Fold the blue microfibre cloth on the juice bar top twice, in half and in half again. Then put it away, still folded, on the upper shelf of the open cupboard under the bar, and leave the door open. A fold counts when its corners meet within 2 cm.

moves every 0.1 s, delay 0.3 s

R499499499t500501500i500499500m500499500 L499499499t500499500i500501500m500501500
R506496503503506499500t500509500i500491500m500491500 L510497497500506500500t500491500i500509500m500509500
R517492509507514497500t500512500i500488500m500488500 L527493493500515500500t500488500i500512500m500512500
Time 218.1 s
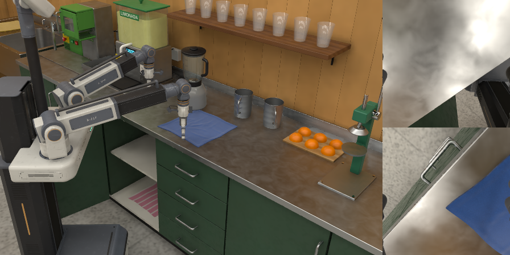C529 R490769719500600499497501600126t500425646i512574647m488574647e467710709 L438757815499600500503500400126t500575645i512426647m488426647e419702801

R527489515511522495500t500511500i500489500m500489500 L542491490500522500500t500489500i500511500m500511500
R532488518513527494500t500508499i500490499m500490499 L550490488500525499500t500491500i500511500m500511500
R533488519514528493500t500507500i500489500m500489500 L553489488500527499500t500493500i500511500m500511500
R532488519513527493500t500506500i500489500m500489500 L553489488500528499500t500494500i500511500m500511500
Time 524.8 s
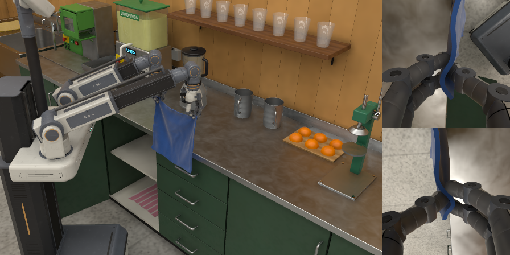C529 R506740706507600502569494572000t500494642i512506644m488507645e479686698 L458740752501600507431506428000t500507646i512496647m488497647e435689748

R516500531509501490500 L518501532500500501500
R518499527511500489500 L519499530500500501500
R519499525511500488500 L520499528
R519499525511500488500 L520499527500500500500
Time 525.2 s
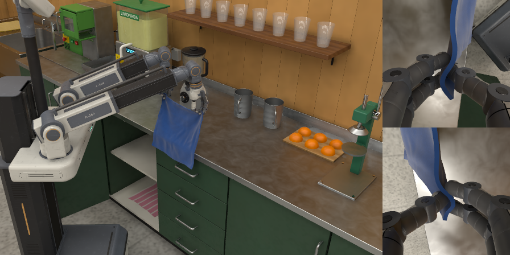C529 R513741719518598510568480570000t500494642i512506645m488507645e479688704 L465741765498600505430502428000t500507646i512496647m488497647e443689758

R518502523511500489500 L520502525
R516507519509500491500 L519507523500500500500
R511517514506500494500 L514517517
R507526509 L508527510
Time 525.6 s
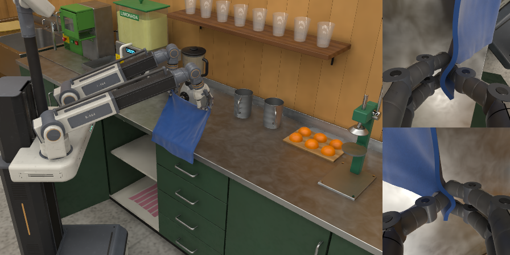C529 R523742732535590526563457565000t500494642i512507645m488507645e478693707 L475742778496600504430500428000t500507646i512496647m488497647e455689771

R505531506501501498500i500487494m500486494 L505531506
R505531505500501498500 L504530505
R503526504 L503525504
R502519503m500486493 L502519503
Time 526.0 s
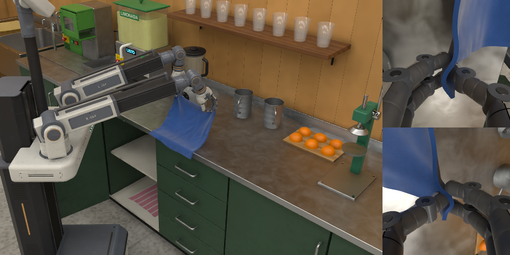C529 R528749738541585532560448561000t500494642i512507645m488507645e479701709 L480749785496600504430500428000t500507646i512496647m488497647e459695776

R500509501 L500509502
L499502500
hold
hold
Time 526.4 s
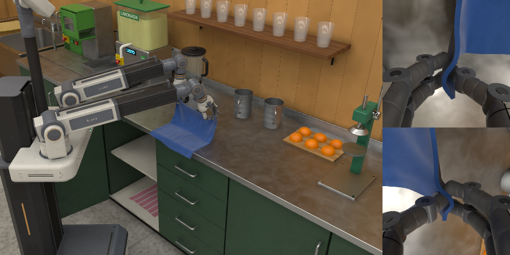C529 R530761740542585532559447561000t500494642i512507645m488507646e480712711 L482761787496600504430500428000t500507646i512496647m488497647e461705778

hold
hold
hold
R499497499
hold
